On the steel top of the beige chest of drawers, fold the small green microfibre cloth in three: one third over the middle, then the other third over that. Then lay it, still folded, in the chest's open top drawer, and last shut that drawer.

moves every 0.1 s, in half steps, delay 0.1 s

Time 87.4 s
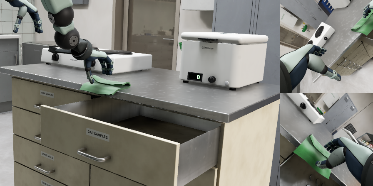C511 R467546540518592535556461574052t512507604i518572605m503572605r489572602e433452468 L404511563500600500439500421080t513510603i518411604m503411605r489410602e325449549

R486524483527494487500t500494500i500506500m500506500r500506500
R490526487525494487500
R495528492523496487500
R496528496523496487500r500501500
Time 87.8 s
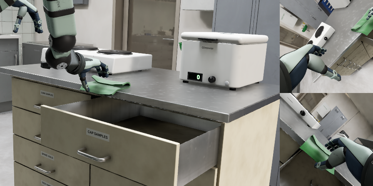C511 R464550537525582552549443566064t512501604i518578605m503578605r489578602e450465462 L404511563500600500439500421080t513510603i518411604m503411605r489410602e325449549

R496524498521496488500
R500520498517498488500e545612491
R500510498511500493500
hold
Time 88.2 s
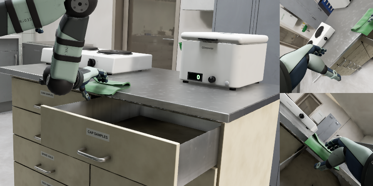C511 R465555536530572562544431558066t512500604i518578605m503579605r489579602e464491460 L405511563500600500439500421080t513510603i518411604m503411605r489410602e325449549

hold
hold
hold
hold
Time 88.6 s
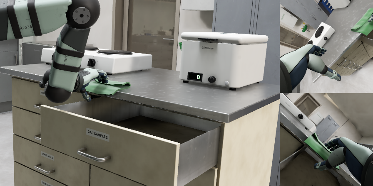C511 R465555536531570564543430556066t512500604i518578605m503579605r489579602e465494459 L404511563500600500439500421080t513510603i518411604m503411605r489410602e325448549

hold
R496498500
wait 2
R496498500
hold
R498498502
R503498506e499500494
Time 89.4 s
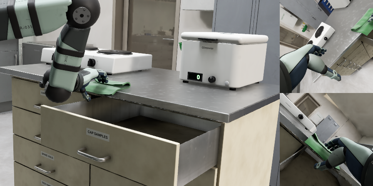C511 R465555536531570564543430556066t512500604i518578605m503579605r489579602e465494459 L404511563500600500439500421080t513510603i518411604m503411605r489410602e325448549

R507498511e501498490
R514500521e500492496
R517498524
R515498523
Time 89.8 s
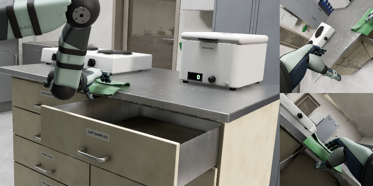C511 R468556540531570564543429556066t512500604i518578605m503579605r489579602e465493458 L404511563500600500439500421080t513510603i518411604m503411605r489410602e325448549

R508496517t500503500i500497500m500497500r500497500
R503496508t500507500i500496500m500498500r500496500
R498496500t500501500i500499500m500499500r500499500
R496496496t500502500i500497500m500497500r500497500
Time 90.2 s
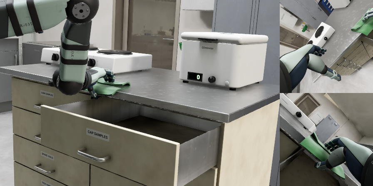C511 R470555543531570564543429556059t513504604i518575605m503577605r489576602e464491460 L404511563500600500439500421080t513510603i518411604m503411605r489410602e325448549

R493494495t500504500i500495500m500495500r500495500
R493496495m500495500
R493496495t500505500i500495500m500495500r500495500
R493496495t500504500i500495500m500495500r500495500
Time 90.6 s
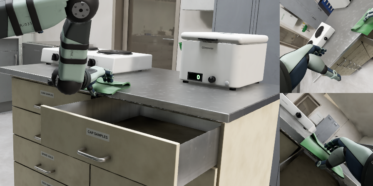C511 R469554542531570564543429556051t513508604i518570605m503572605r490571602e464490459 L404511563500600500439500421080t513510603i518411604m503411605r489410602e325448549

R493496495t500504500i500495500m500495500r500495500
R495496494t500504500i500495500m500495500r500495500
R495496494t500504500i500495500m500495500r500495500
R494494497t500504500i500495500m500495500r500495500
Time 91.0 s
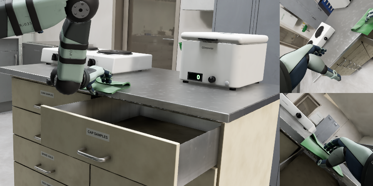C511 R469554541531570564543429556041t513512604i518565605m503566605r490566602e464490458 L404511563500600500439500421080t513510603i518411604m503411605r489410602e325448549

R494494497t500504500i500495500m500495500r500495500
R493496495t500504500i500495500m500495500r500495500
R493496495t500504500i500495500m500495500r500495500
R493496495t500504500i500495500m500495500r500495500
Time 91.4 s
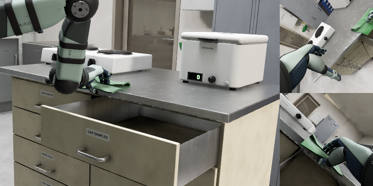C511 R468553540531570564543429556031t513516605i517559605m503560605r490560602e464490458 L404511563500600500439500421080t513510603i518411604m503411605r489410602e325448549

R494494497t500506500i500495500m500495500r500495500
R494496497i500496500m500495500r500495500
R494496497t500505500i500495500m500495500r500495500
R493496495t500505500i500495500m500495500r500495500
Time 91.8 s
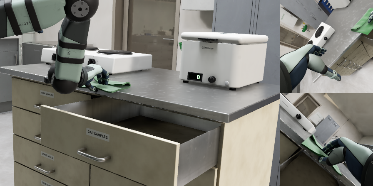C511 R467553540531570564543429556019t513522605i517553605m503554605r490554602e464490457 L404511563500600500439500421080t513510603i518411604m503411605r489410602e325448549

R495494494t500505500i500495500m500495500r500495500
R493496495t500505500i500495500m500495500r500495500
R494496497498500500500t500505500i500494500m500495500r500495500
R496494500494500503500t500505500i500494500m500495500r500495500
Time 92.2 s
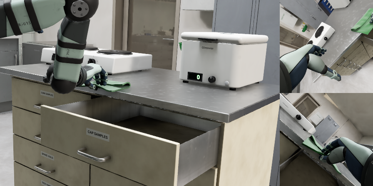C511 R467552539531570564543430556008t513527605i517547606m503548605r490548602e464490456 L404511563500600500439500421080t513510603i518411604m503411605r489410602e325448549

R494492505489500507500t500505500i500494499m500495500r500495500e475438507
R497488506483500510500t500505500i500493499m500494500r500495500e450398522
R503482506477502513500t500507499m500494499r500495500e425378535
R507480507472504515500t500508499m500494499r500495500e410382538
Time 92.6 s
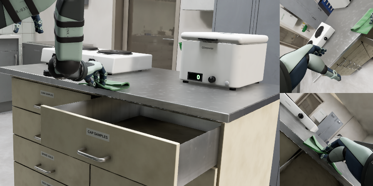C511 R467550540527577557546438563001t513529606i518543606m503543606r489542602e459477458 L405511563500600500439500421080t513510603i518411604m503411605r489410602e325449549

R511478509466506518500t501518494i499491496m501495497e405402537
R515478510460508521500t503531486i498483492m501491495e413426534
R518478516454508523500t506542475i496477487m502487492
R519480522449506526500
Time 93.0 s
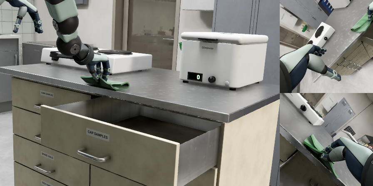C511 R469547542516592534555462575000t513530606i518541605m503541606r489538602e440456465 L404511563500600500439500421080t513510603i518411604m503411605r489410602e325449549

R519486524447506528500i497477487
R517490526449504528500
R517498526451500532500
R517504524451500534500
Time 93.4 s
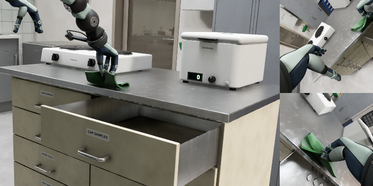C511 R473545547497600497560504580000t513531605i518541605m503539605r489538602e432454475 L404511563500600500439500421080t513510603i518411604m503411605r489410602e325449549

R517510522453500533500
R515514523457500533500
R510512517469500526500
R505508509478500517500t505540476
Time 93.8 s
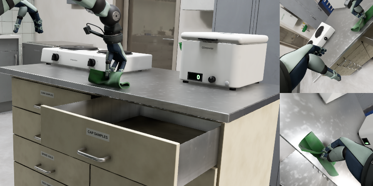C511 R476547551474590465555543572000t513531605i518541605m503539605r489538602e435466490 L404511563500600500439500421080t513510603i518411604m503411605r489410602e325449549

R500502502489500509500
hold
hold
hold
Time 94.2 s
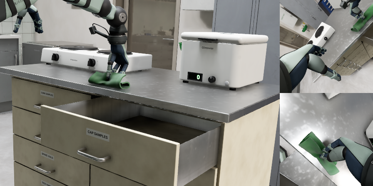C511 R476548552469586459552552568000t513531605i518541605m503538605r489538602e436474496 L404511563500600500439500421080t513510603i518411604m503411605r489410602e324448549

hold
hold
hold
R500500496
hold
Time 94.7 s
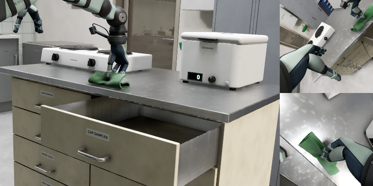C511 R476548552469586459552551568000t513531605i518541605m503538605r489538602e436474496 L404511563500600500439500421080t513510603i518411604m503411605r489410602e324449549

hold
R498498498
hold
hold
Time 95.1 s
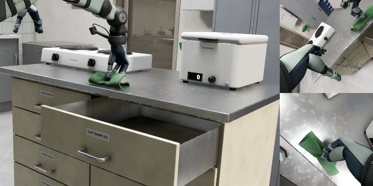C511 R477548552469586459552551568000t513531605i518541605m503538605r489538602e436474496 L404511563500600500439500421080t513510603i518411604m503411605r489410602e324449549

R500498500
Rt505538478i497479488m502491495r500501500
R500500502504500496500t503525488i498490495m501499498r500506500
R500498504511502491500t500505497i499505500m500509500r500512500
R500498502519502486500t500494499i500512501m500510500r499513500
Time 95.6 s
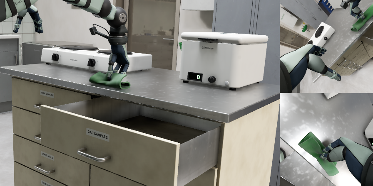C511 R477548552470587461553549569000t512532605i516543606m503540605r489541602e436474496 L404511563500600500439500421080t513510603i518411604m503411605r489410602e325449549

R502498500524500481500t500492499i502512500m501513500r500509500
R500498498526500479500t500491500i502508499m501511501r500506500
R500496500528500479500t500496500i501503499m501506500
R500498500526500479500i500499500m500501501
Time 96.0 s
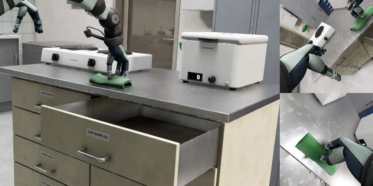C511 R478548553483596477559528576017t512525604i518555605m504554605r489552602e435467490 L404511563500600500439500421080t513510603i518411604m503411605r489410602e324448549

R500498502522500481500t500497500i499502500m500502500r500504500
R500498502517500486500r500504500
R500498502513500490500t500497501i500503500m500503500r500504500
R500498502511500493500t500496500i500504500m500504500r500504500
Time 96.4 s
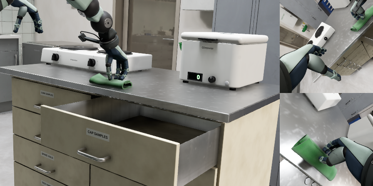C511 R479548554495600492561509579021t513523604i517556605m504556605r489556602e435462485 L404511563500600500439500421080t513510603i518411604m503411605r489410602e325449549

R500498502509500495500t500497500
R500498502506498495500t500495500i500504500m500504500r500504500
R500496502504496496500t500498500i500502500m500501500r500502500
R500490502502492498500t500495500i500504500m500504500r500505500
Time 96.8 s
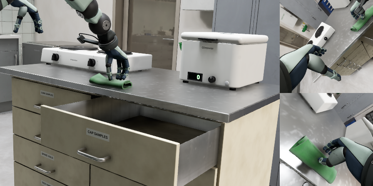C511 R480548555499600498560502580029t512518604i518560605m504561605r489561602e435461483 L404511563500600500439500421080t513510603i518411604m503411605r489410602e325449549

R500482502500488500500t500498500i500502500m500502500r500502500
R502474504498480500500t500495500i500505500m500505500r500505500
R500472502498470502500
R498476498498460502500
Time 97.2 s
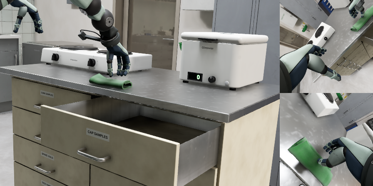C511 R480544556499600498550503586037t512515604i518564605m504564605r489565602e436461482 L404511563500600500439500421080t513510603i518411604m503411605r489410602e325449549

R493484495500452500500
R491492491500444500500t500497500i500502500m500502500r500502500
R489496489500440502500m500502500
R491498489502438502500
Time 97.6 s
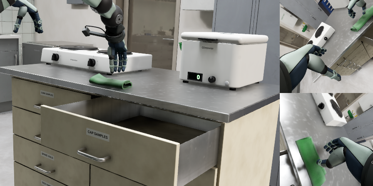C511 R479541555499600497515503599042t512512604i518567605m504567605r489567602e440462478 L404511563500600500439500421080t513510603i518411604m503411605r489410602e325449549

R490498487502438502500i500502500m500502500r500502500
R489498487502438500500t500497500i500503500m500503500r500503500
R487496487502438500500
R487498489502438502500
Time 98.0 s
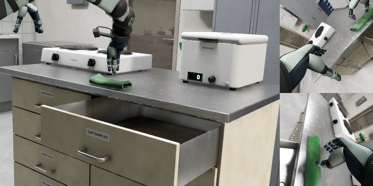C511 R477541553500600499469501595048t512509604i518570605m503570605r489570602e447468476 L404511563500600500439500421080t513510603i518411604m503411605r489410602e325449549

R489498489500440502500
R489498489500442500500
R491498489500450500500
R493498491500464502500
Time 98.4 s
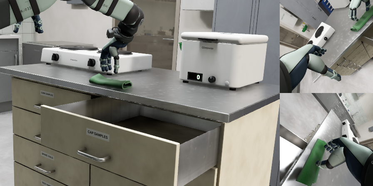C511 R476541551500600500431500573050t512508604i518570605m503570605r489571602e452478478 L404511563500600500439500421080t513510603i518411604m503411605r489410602e325449549

R493498495500478502500
hold
hold
hold
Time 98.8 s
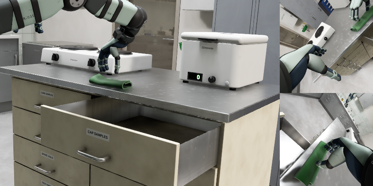C511 R475541550499600500422500562050t512508604i518570605m503570605r489571602e455484480 L404511563500600500439500421080t513510603i518411604m503411605r489410602e324449549

R496498498
hold
R496504500500498498500
R496514500
R496526502500496500500
R496534504
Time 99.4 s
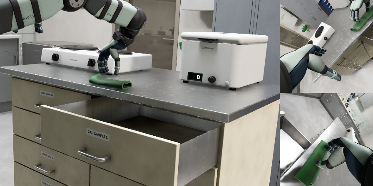C511 R475543550500600500421500562050t512508604i518570605m503570605r489571602e455484480 L404511563500600500439500421080t513510603i518411604m503411605r489410602e324449549

R496534502500496500500
R496530500
R496520498
R496512498
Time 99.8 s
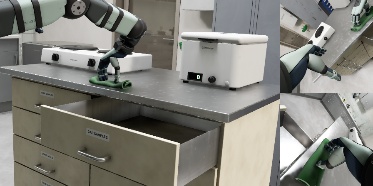C511 R475550551500600500420500560050t512508604i518570605m503570605r489571602e455489482 L404511563500600500439500421080t513510603i518411604m503411605r489410602e325449549

R498508498t501500500
hold
hold
hold
Rt500503500i500498500m500499500r500498500
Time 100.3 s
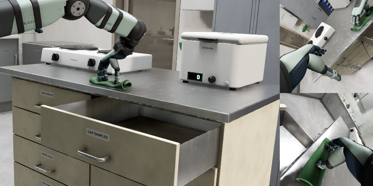C511 R475551551500600500420500560050t513508604i518570605m504570605r489571602e456490483 L404511563500600500439500421080t513510603i518411604m503411605r489410602e325449549

Rt500505500i500497500r500495500
R498504496t501514499i500493500m500497500r500494500
Rt501521497i500489499m500494500
Rt501519497i500489499m500494500r500496500
R498504498t501511498i500491499m500494500r500495500
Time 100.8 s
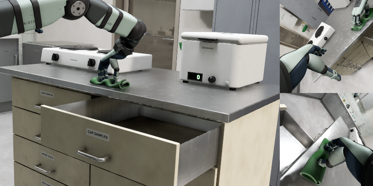C511 R475551551500600500420500560035t513519603i518565605m504567605r489565602e455489483 L404511563500600500439500421080t513510603i518411604m503411605r489410602e325449549

Rt500502500m500495500r500493500
Rt500498501i500497500r500493500
Rt500497501
Rt500496501i500500501r500499500
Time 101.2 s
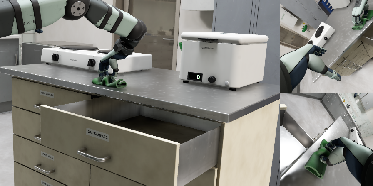C511 R475551551500600500420500560019t513527602i518558604m504560604r489559602e455489483 L404511563500600500439500421080t513510603i518411604m503411605r489410602e325449549

Rt499493502i500502501m500501501r500503500
Rt499491502i500504501m500502501r500506500
Rt499492501
Rt500493501i500505500m500502501
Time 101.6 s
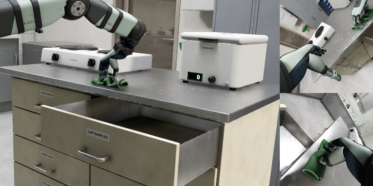C511 R475551551500600500420500560027t513520604i518559605m504561605r489561602e455489483 L404511563500600500439500421080t513510603i518411604m503411605r489410602e325449549

Rt500494501m500502501
Ri500504500
Rt500501500i500499500m500499500r500498500
Rt501506499r500495500
Rt501514497i500493499m500497499r500494500
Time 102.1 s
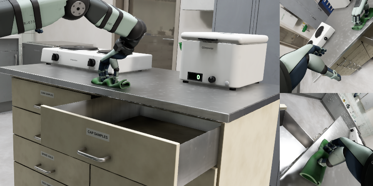C511 R475551551500600500420500560033t512515605i517562605m504562605r489563602e455489483 L404511563500600500439500421080t513510603i518411604m503411605r489410602e325449549

Rt502521495i500490498m500495499
Rt502524492i500487496m500493498r500497500
Rt503526489i499484495m500491498r500497500
Rt503523489i499484495m500492498r500497500
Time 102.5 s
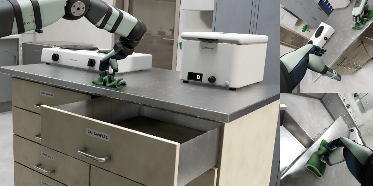C511 R475551551500600500420500560013t513531602i518555604m504557604r489557602e455489483 L404511563500600500439500421080t513510603i518411604m503411605r489410602e325449549

Rt503524488i499483495m500491498r500497500
Rt504525487i500483494m500491498r500497500
Rt504526486i500482493m500490497r500496500
R498502498i500481493m500489497
Rt504527485i500480493r500496500
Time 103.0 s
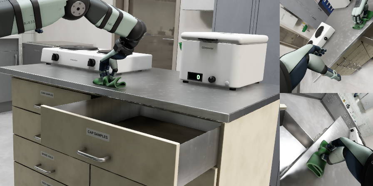C511 R475551551500600500420500560009t513533602i517554604m503555604r489553603e455489483 L404511563500600500439500421080t513510603i518411604m503411605r489410602e325449549

hold
Rt504528484i499480492m501489496
R498500496t504529484i497480492r501497499
R497492494m501489496
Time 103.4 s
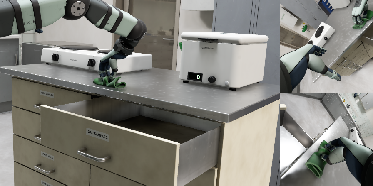C511 R475551551500600500420500560008t513532602i519552605m503553604r489550603e455489483 L404511563500600500439500421080t513510603i518411604m503411605r489410602e325449549

R495482494
R493462493t506530483i503479491m501489496r500498500
R489444491
R489434489r500497500
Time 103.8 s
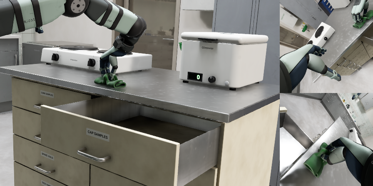C511 R475547550500600500420500560007t512532603i516552605m503552605r490549603e455487481 L405511563500600500439500421080t513510603i518411604m503411605r489410602e325449549

R489438489t504531483i494482492m500487495r500497499
R491454491i492485493
R493470495
R496484496500500500500t506532482r500498499
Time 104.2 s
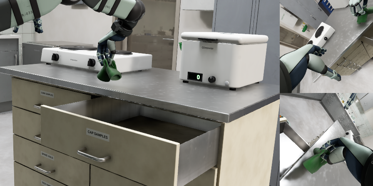C511 R473534548500600500420500560005t511533603i524547604m503553605r489547603e454480478 L404511563500600500439500421080t513510603i518411604m503411605r489410602e324449549

Ri493484492
Ri493483492m501486494r500497500
Ri494482492
hold
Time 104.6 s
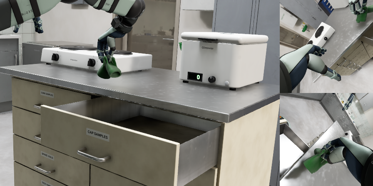C511 R473533548500600500420500560005t510533603i521549605m501553606r489547603e454479478 L404511563500600500439500421080t513510603i518411604m503411605r489410602e325449549

hold
Ri496481491m503485494
R494498499
hold
hold
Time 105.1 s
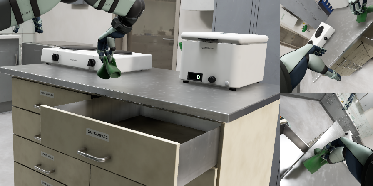C511 R473533548500600500420500560005t508533603i518548605m502554606r489547604e454479478 L404511563500600500439500421080t513510603i518411604m503411605r489410602e325449549

Ri499481491
Rt509532481
hold
Rr501496498
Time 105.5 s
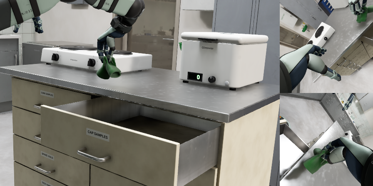C511 R473533548500600500420500560005t509533603i519547605m503554606r488547604e453479477 L404511563500600500439500421080t513510603i518411604m503411605r489410602e325449549

R497500492
R496502480
R494506460r501497499
R493510436
